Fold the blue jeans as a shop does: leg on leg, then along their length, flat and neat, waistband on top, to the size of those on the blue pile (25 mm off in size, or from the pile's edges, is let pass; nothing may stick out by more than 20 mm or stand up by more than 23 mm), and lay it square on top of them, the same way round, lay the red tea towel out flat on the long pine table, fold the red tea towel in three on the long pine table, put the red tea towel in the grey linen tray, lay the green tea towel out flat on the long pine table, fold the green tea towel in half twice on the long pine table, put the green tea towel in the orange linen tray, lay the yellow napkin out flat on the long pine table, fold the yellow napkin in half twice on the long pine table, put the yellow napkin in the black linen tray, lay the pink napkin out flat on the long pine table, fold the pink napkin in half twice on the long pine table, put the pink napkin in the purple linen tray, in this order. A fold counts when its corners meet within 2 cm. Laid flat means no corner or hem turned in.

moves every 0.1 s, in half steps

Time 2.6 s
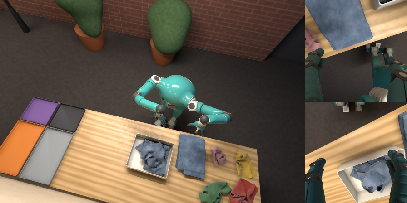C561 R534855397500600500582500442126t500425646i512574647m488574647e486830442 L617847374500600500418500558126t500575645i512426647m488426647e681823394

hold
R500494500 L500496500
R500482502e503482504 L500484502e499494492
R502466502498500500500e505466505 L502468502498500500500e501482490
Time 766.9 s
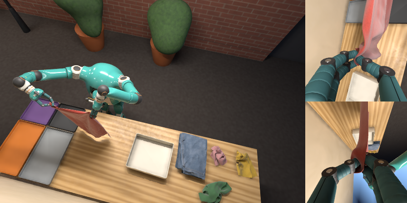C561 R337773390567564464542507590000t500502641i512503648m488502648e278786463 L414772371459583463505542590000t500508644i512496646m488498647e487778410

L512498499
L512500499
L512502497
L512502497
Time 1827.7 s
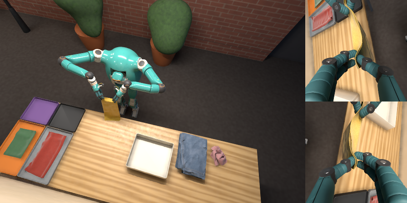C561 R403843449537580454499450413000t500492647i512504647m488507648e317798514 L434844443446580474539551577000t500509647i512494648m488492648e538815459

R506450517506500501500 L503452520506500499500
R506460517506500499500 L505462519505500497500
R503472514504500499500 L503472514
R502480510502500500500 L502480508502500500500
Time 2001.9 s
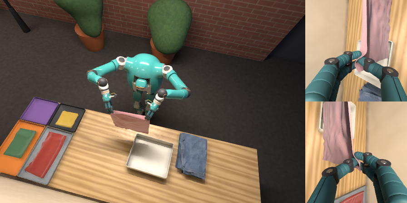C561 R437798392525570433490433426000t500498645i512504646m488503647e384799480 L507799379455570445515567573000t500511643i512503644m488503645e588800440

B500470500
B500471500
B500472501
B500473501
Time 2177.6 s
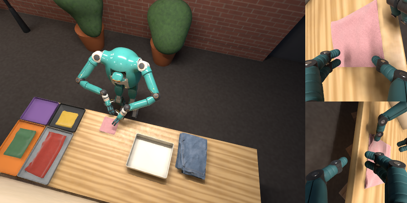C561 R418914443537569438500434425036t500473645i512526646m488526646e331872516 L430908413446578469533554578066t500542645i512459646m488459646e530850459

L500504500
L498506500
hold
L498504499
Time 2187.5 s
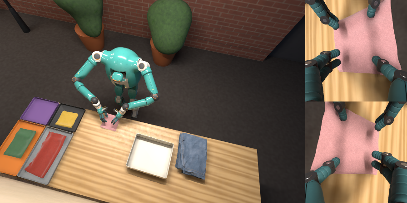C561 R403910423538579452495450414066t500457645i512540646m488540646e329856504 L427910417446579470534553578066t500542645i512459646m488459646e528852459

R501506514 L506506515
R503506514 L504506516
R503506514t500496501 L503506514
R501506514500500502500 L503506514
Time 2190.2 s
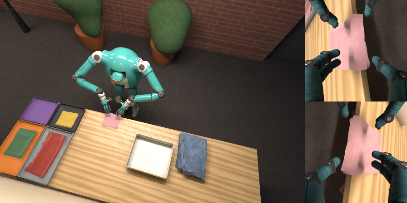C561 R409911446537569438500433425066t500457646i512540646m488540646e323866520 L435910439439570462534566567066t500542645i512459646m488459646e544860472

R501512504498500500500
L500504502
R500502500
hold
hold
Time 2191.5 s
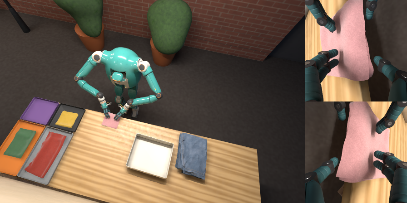C561 R407921438537569438500433426074t500454646i512545646m488545646e326869518 L431921432439570462534566567075t500546645i512455647m488455646e538864471

R494498477 L494498475
R498494482 L495496481
R498492490 L498492490
R500490498 L501488498
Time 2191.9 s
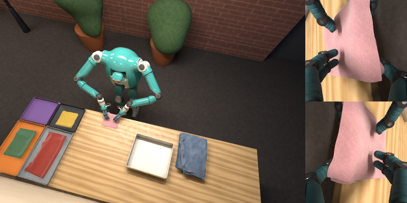C561 R407920434537569438500433426075t500453646i512545646m488545646e327867516 L430920428439570462534566567075t500547645i512455647m488455646e536862469

R501486504 L501486504
R501484506 L501486506
R499486506 L501486506
R499488506 L501488504
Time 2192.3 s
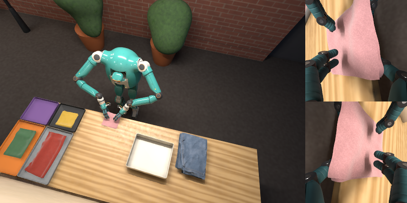C561 R407917435537569438500433426075t500453646i512545646m488545646e326866516 L430917429439570462534566567076t500547645i512455647m488455646e537861469

R501486504 L499486502
R500484502 L499486502
R500484500 L500486500
R498486500 L500486498
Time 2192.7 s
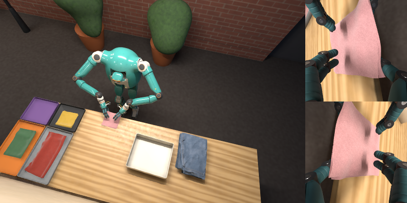C561 R407913435537569438500433426075t500453646i512545646m488545646e325864516 L430914430439570462534566567076t500547645i512455647m488455646e538860468

R500492500
hold
R500500500
hold
Rt500504500i500495500m500495500 L500500502t500495500i500504500m500504500
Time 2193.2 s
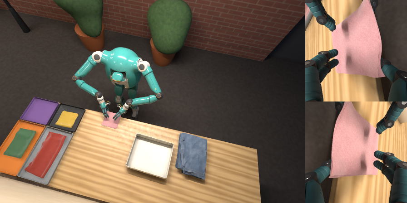C561 R407912435537569438500433426075t500453646i512545646m488545646e325864515 L430913429439570462534566567076t500547645i512455647m488455646e538859467

R501502506t500512500i500488500m500487500 L501504506t500488500i500512500m500512500
R501506512t500512500i500488500 L504506509t500488500i500512500m500512500
R501506514t500512500i500488500m500488500 L507506511t500488500i500512500m500512500
R501504512t500508500i500493500m500494500 L507504511t500492500
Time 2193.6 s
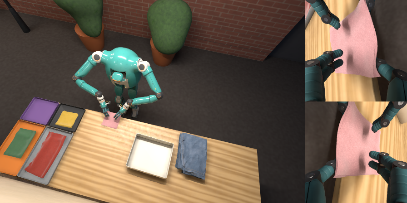C561 R407913437537569438500433426051t500465646i512533646m488533646e324864517 L431913431439570462534566567052t500535645i512466647m488466647e539860469

R498502511t500507499i500495500m500495500 L506502509t500493499i500506499m500505499
R498502509t500503500 L504500509t500497500i500503500m500503500
R499498504t500505499i500496500m500496500 L503496503t500497500i500502500m500502500
R500492498t500515496i500489498m500489498 L501492498t500488497i500509498m500509498
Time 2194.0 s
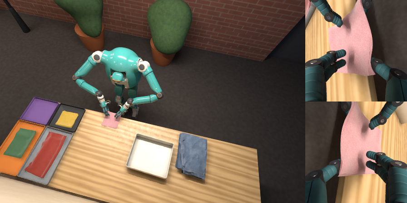C561 R407913439537569438500433426040t500471645i512528646m488528646e324865518 L432913433439570462534566567041t500529645i512471646m488471646e540860469

R498492492t500502500i500498500m500498500 L498490492t500498500i500503500m500502500
R497496488t500509498i500492498m500492498 L498492490t500494499i500505500m500505500
R496498493t500494502i500503501m500503501 Lt500504501i500498501m500499501
R500498498 Lt500503501
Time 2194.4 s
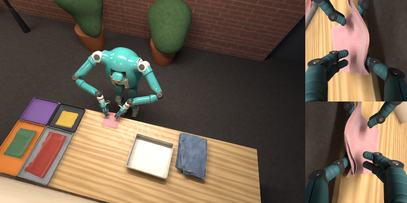C561 R406912437537569438500433426025t500480644i512522645m488521645e324864517 L432912431439570462534566567030t500523644i512476646m488476646e539859468

hold
Rt500497501
Lt500502501
Rt500498500
Rt500497500 Lt500502501
Rt500497501
R500498498t500497501 L498500500t500503500
R500496498 L498498500
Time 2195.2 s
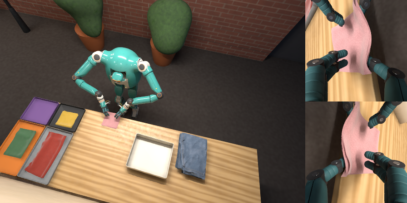C561 R406912437537569438500433426034t500474645i512525646m488525646e324863517 L432912431439570462534566567034t500525645i512474646m488475646e539859468

Rt500497501
Lt500503501
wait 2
Rt500505500i500495500m500496500 L500500502t500496500i500504500m500504500
R500502502t500506500 L501502504t500495500
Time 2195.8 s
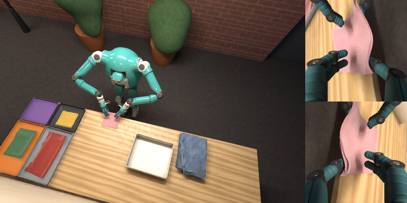C561 R406911437537569438500433426035t500473646i512525646m488525646e324863517 L431911432439570462534566567035t500527646i512475646m488475646e539859468

Rm500495500 L503502503t500495500i500504500
R501502504t500506499i500495500m500495500 L503502503t500495500i500504500m500504500
R501504504t500506499i500495500m500496500 L501502504t500495500i500504500m500504500
R499504504t500506500m500495500 L499504504t500495500i500504500m500504500
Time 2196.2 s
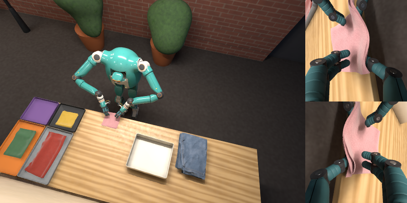C561 R406912438537569438500433426021t500481645i512518646m488519646e324864517 L432912432439570462534566567023t500520646i512480646m488480646e540859469

R499502502i500495500m500495500 L501504504t500495500i500504500m500504500
R500502502t500504500i500495500 L503504503t500495500i500504500m500504500
R501504504t500505500i500495500m500495500 L503504503t500495500i500504500m500504500
R501504504t500505500i500495500m500495500 L503504503t500495500i500504500m500504500
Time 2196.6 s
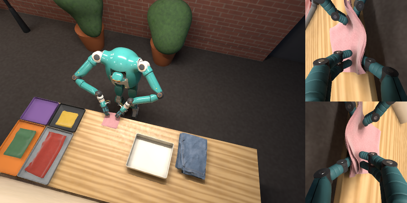C561 R406913439537569438500433426010t500486645i512513647m488514646e323864518 L432913433439570462534566567013t500514646i512485646m488485646e540860470

R499504504t500505500i500495500m500495500 L501504504t500495500i500504500m500504500
Rt500505500i500495500m500495500 L501502504t500495500i500504500m500504500
R500502502t500505500i500495500m500495500 L500502502t500495500i500504500m500504500
R500502502t500505500i500495500m500495500 L502502501t500495500i500504500m500504500
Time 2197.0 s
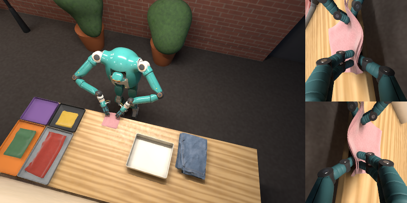C561 R406913439537569438500433426002t500490646i512509647m488509647e323865518 L433913434439570462534566567003t500509646i512489646m488489646e540860470

R501504504t500507499i500494499m500494499 L502502501t500495500i500504500m500504500
R501504504t500502499i500492499m500493499 L501502504t500494499i500505500m500505500
R501504504i500496498m500493499 L501504504t500498499i500506500m500506500
R500504502m500492499 L501504504i500507499m500507499
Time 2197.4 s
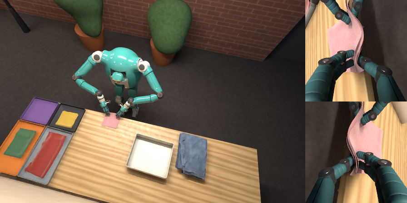C561 R406914440537569438500433426001t500489647i512508648m488506648e323865519 L433914434439570462534566567001t500508647i512490648m488490648e541861471

Rt500515494i500489495m500491496 Li500508499m500508499
Rt500523489i500483492m500486492 Li500509498m500508498
Ri500482492 L502502500t500491496i500507497m500507497
Rt500517492i500486494m500490494 Lt500483492i500512494m500512494
R500500500 L500502500500500500500t500475487i500518490m500518490
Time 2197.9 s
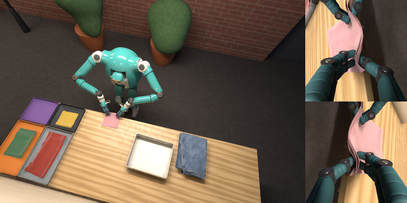C561 R406914440537569438500433426000t500490647i512509648m488507647e323865519 L433914435439570462534566567000t500510647i512492648m488493648e541861471

L500502500t500471483i500522488m500522488
hold
Lt500477488i500518491m500518491
Rt500517492 Lt500481490i500515493m500515493
Rt500518492i500485494m500488495 Lt500483492i500513494m500513494
hold
Rt500519491i500484493m500487494
Lt500480491i500515493m500515493
Rm500486494 Lt500478489i500517492m500517492
Rt500520490i500483492 Lt500476487i500519491m500519491
Rm500486493 Lt500473485i500521489m500521489
Rt500521489i500482492m500485493 Lt500475486i500520490m500519490
Lt500481491i500515493m500515493
Rt500522489i500481492 Lt500483492i500513494m500513494
Rt500522488i500481491m500484492
Rt500523488
Ri500480491m500483492
Rt500524487
Ri500479490m500483491
Rt500525486m500482491
hold
Rt500526486i500478490
Rt500526485i500478489m500481490
Rt500527485i500477489
Rm500480490
Rt500527484i500477488
Rt500528484
Ri500476488m500479489
Rt500529483
hold
Rt500529482i500475487m500478488
Rt500530482
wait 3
R500492498 L499492496
R499482494 L500482492
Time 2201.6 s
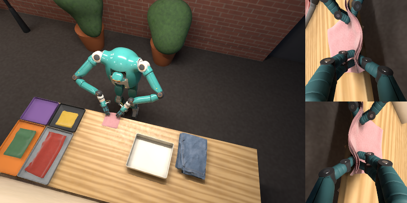C561 R406914440537569438500433426000t500491647i512509648m488507647e323865519 L433914434439569462534566567000t500509647i512492648m488492648e541860471

R496468491 L499468486
R495458487502500500500 L495458481
R491446480 L496448474502500500500
R490440474504500501500 L495442468503500497500
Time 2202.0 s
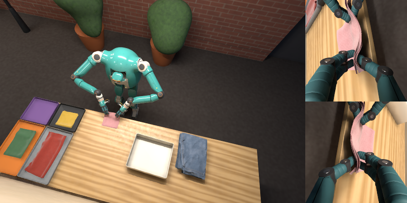C561 R405905437537569438500433426000t500491647i512509648m488507647e322859515 L432905430439570462534566567000t500509647i512492648m488492648e541854467

R490440465506500501500 L491442463505500497500
R490444459506500501500 L490444459505500497500
R492448457506500501500 L490444457505500497500
R489450455506500501500 L487444456505500497500
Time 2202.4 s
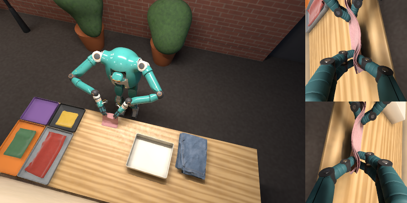C561 R403892429537572441500436423000t500491647i512509648m488507647e322849508 L430893422441572465535563569000t500509647i512492648m488492648e537844461

R489450453506500499500 L485448456506500499500
R488450451506500499500 L485448456506500499500
R488450451508500500500 L485448454505500497500
R487448454508500500500 L483448453505500497500
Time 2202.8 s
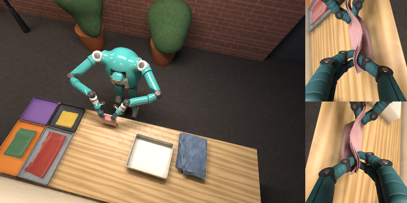C561 R401882418537575445500441420000t500491647i512509648m488507647e324840501 L427881412442575468536559572000t500509647i512492648m488492648e532835456

R483444457506500501500 L480448458507500496500
R481442463506500501500 L479446464507500496500
R486446477506500501500 L482448476505500497500
R491454488506500501500 L486456485503500497500
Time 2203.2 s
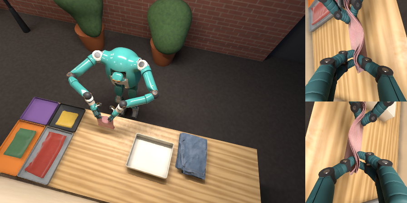C561 R397870411537577449500445417000t500491647i512509648m488507647e327831497 L423870405444578472538554575000t500509647i512492648m488492648e524829452

R492464494 L492466492503500497500
R493474496502500500500 L495476497
R495486497 L498488499
R498494499
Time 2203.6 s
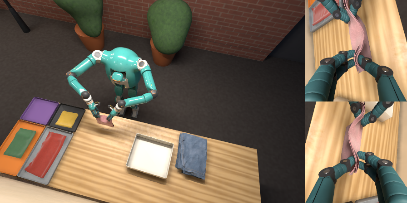C561 R396864410537578450500447415000t500491647i512509648m488507647e327828496 L422865403445579473539553576000t500509647i512492648m488492648e522826450

hold
hold
hold
hold
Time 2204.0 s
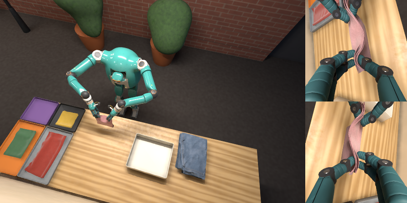C561 R396863410537578450500446416000t500491647i512509648m488507647e327828496 L422864403445579473539553576000t500509647i512492648m488492648e522826450

hold
hold
hold
hold
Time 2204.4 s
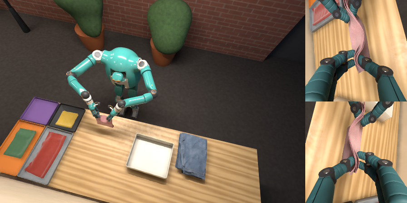C561 R396864410537578450500446416000t500491647i512509648m488507647e327828496 L422864403445579473539553576000t500509647i512492648m488492648e522826450

hold
hold
hold
hold
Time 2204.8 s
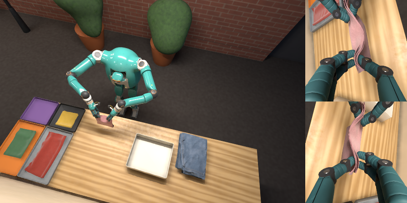C561 R396864410537578450500446416000t500491647i512509648m488507647e327828496 L422864403445579473538553576000t500509647i512492648m488492648e522826450

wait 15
E497500
E479502
E449506
E415511
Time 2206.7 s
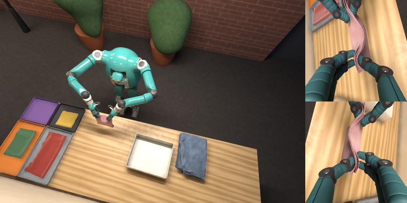C561 R396864410537578450500446416000t500491647i512509648m488507647e327828496 L422864403445579473538553576000t500509647i512492648m488492648e522826450

E388514
E375516
E380515
E401512
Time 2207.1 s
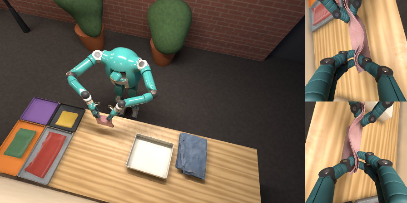C561 R396864410537578450500446416000t500491647i512509648m488507647e327828496 L422864403445579473539553576000t500509647i512492648m488492648e522826450

E436508
hold
hold
hold
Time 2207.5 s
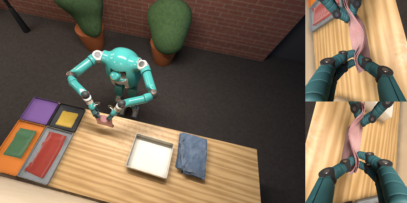C561 R396864410537578450500446416000t500491647i512509648m488507647e327828496 L422864403445579473539553576000t500509647i512492648m488492648e522826450

hold
hold
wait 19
E508499
E531496
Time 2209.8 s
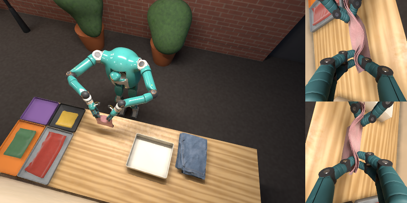C561 R396864410537578450500446416000t500491647i512509648m488507647e327828496 L422864403445579473538553576000t500509647i512492648m488492648e522826450

E564492
E597488
E619485
E625484
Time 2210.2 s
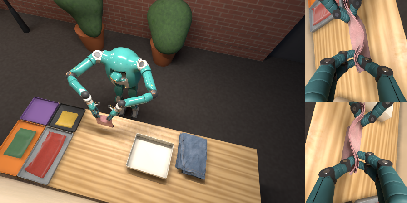C561 R396864410537578450500446416000t500491647i512509648m488507647e327828496 L422864403445579473538553576000t500509647i512492648m488492648e522826450

E614486
E587489
hold
hold
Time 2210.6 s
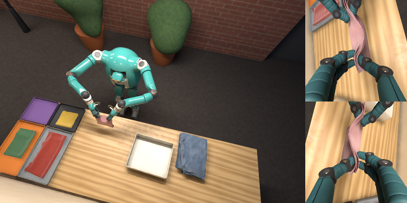C561 R396864410537578450500446416000t500491647i512509648m488507647e327828496 L422864403445579473538553576000t500509647i512492648m488492648e522826450

hold
hold
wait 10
B500499500
B500497500
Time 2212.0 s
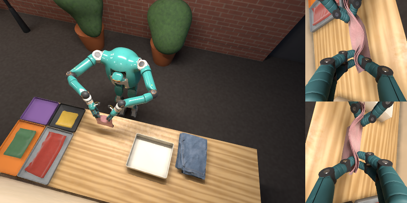C561 R396864410537578450500446416000t500491647i512509648m488507647e327828496 L422864403445579473538553576000t500509647i512492648m488492648e521826451

B500494500
B500492500
B500490500
B500489500
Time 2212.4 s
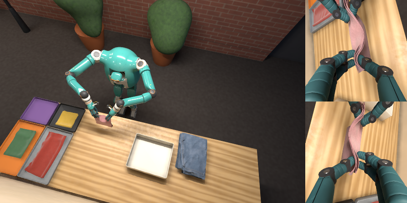C561 R393864411537578450500446416000t500491647i512509648m488507647e324828497 L419864404445579473538553576000t500509647i512492648m488492648e518826451

B500487500
B500485500
B500483501
B500482501
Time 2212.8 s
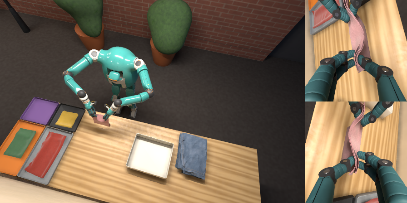C561 R387864412537578450500446416000t500491647i512509648m488507647e318828498 L413864406445579473538553576000t500509647i512492648m488492648e512826453

B500480500
B500478500
B500476500
B500475500
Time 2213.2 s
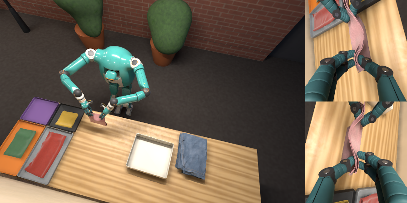C561 R378864414537578450500446416000t500491647i512509648m488507647e308828500 L404864408445579473538553576000t500509647i512492648m488492648e503826455

B500473500
B500472501
B500471501
B500469500
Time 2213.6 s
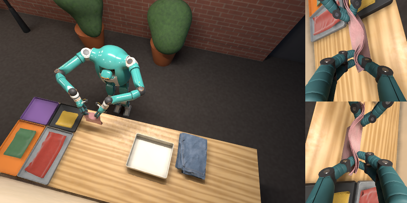C561 R366864417538578450500446416000t500491647i512509648m488507647e297828503 L392864410445579473538553576000t500509647i512492648m488492648e492826458

B500468500
B500467501
B500466501
B500464500
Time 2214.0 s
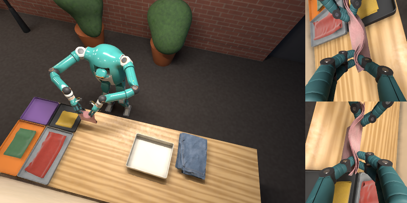C561 R352864420538578451500446416000t500491647i512509648m488507647e283828506 L378864414445579473538553576000t500509647i512492648m488492648e478826461

B500463500
B500463501
B500463501
B500462500
